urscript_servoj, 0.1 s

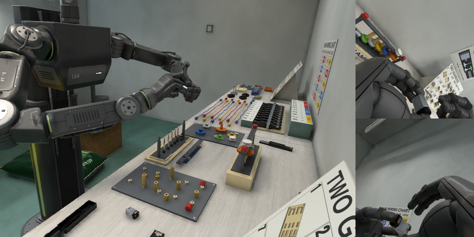R joints 44 43 -59 108 -147 -15 -138, 518 4 226, 31 91 -28, 34 17 93, 35, tips 13 15 104, 20 63 106, 6 63 105, -8 34 56, -18 33 50. L joints 68 55 -86 113 118 6 66, 528 36 218, 1 -99 17, -94 5 33, 22, tips 11 -18 104, 20 -53 106, 5 -53 105, -9 -36 47, -18 -35 43. Torso joints 652. Base. Camera 829 -677 377, -39 86 -33, 90 43 6
servoj([0.7666, 0.7434, -1.0282, 1.8875, -2.5604, -0.2603, -2.4076]) # right
rq_move(143) # right
set_thumb([0.013, 0.015, 0.104]) # right
set_index([0.020, 0.063, 0.106]) # right
set_middle([0.006, 0.063, 0.105]) # right
set_ring([-0.008, 0.034, 0.056]) # right
set_little([-0.018, 0.033, 0.050]) # right
servoj([1.1876, 0.9553, -1.4999, 1.9747, 2.0668, 0.1002, 1.1588]) # left
rq_move(184) # left
set_thumb([0.011, -0.018, 0.104]) # left
set_index([0.020, -0.053, 0.106]) # left
set_middle([0.005, -0.053, 0.105]) # left
set_ring([-0.009, -0.036, 0.047]) # left
set_little([-0.018, -0.035, 0.043]) # left
set_torso([0.652])
set_base([0.000, 0.000, 0.0000])

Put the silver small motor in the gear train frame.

servoj([0.7685, 0.7150, -1.0330, 1.8691, -2.5626, -0.2536, -2.4208]) # right
rq_move(144) # right
rq_move(232) # left
set_thumb([0.012, -0.029, 0.102]) # left
set_index([0.019, -0.047, 0.104]) # left
set_middle([0.005, -0.048, 0.103]) # left
set_base([0.000, 0.000, 0.0001])
